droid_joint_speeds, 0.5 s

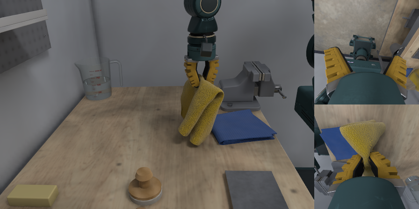R joints 66 -9 -8 123 -9 47 -81, 142 -543 1057, 0 0 -100, 22 -97 0, 6. L joints -33 24 0 101 -18 66 41, 465 -10 1141, 0 0 -100, 0 -100 0, 87. Torso joints 112. Camera 824 -586 1301, -91 -10 -41, -9 99 -5

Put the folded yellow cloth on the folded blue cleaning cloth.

[0.01, -0.22, 0.02, 0.58, -0.13, -0.30, 0.17, 0.94, 0.00, 0.01, 0.00, -0.01, 0.00, 0.00, 0.00, 0.00, 0.000]
